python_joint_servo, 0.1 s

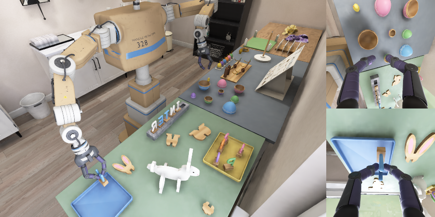R joints 78 72 -109 52 -42 19 -8, 394 -672 853, 35 -1 -94, 2 100 0, 5, tips 0 -10 146, 0 11 147. L joints 107 43 -113 131 -71 -19 -5, 377 267 958, 34 -1 -94, 94 -1 34, 23, tips 0 20 146, 0 -20 147. Torso joints 541. Base. Camera 846 -764 1547, -49 57 -66, 77 63 -2
right.servo_j([1.368, 1.253, -1.905, 0.905, -0.726, 0.337, -0.139])
right.gripper.move(0.005)
right.move_thumb(0.000, -0.010, 0.146)
right.move_index(0.000, 0.011, 0.147)
left.servo_j([1.860, 0.749, -1.974, 2.285, -1.244, -0.337, -0.093])
left.gripper.move(0.023)
left.move_thumb(0.000, 0.020, 0.146)
left.move_index(0.000, -0.020, 0.147)
torso.move(0.541)
base.move(0.000, 0.000, 0.000)

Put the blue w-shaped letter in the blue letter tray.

right.servo_j([1.356, 1.249, -1.904, 0.897, -0.716, 0.347, -0.136])
right.gripper.move(0.000)
right.move_thumb(0.000, -0.005, 0.144)
right.move_index(0.000, 0.003, 0.144)
